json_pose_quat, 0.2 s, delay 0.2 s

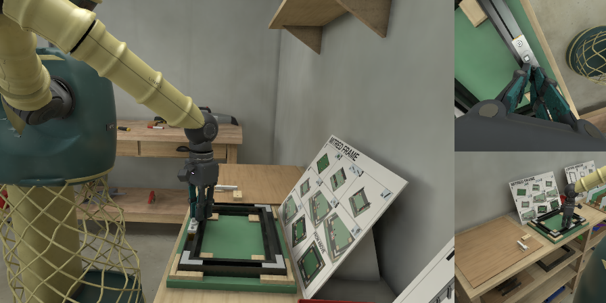R 648 -355 931, 0 0 -100, -76 64 0, 12. Camera 814 -1078 1294, -13 96 -25, 99 14 3
{"arm": {"position": [0.648, -0.355, 0.931], "rotation": [0.000, -0.422, 0.907, -0.001], "gripper": 0.012}}

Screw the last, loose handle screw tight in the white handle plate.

{"arm": {"position": [0.646, -0.354, 0.931], "rotation": [0.000, -0.468, 0.884, 0.000], "gripper": 0.023}}
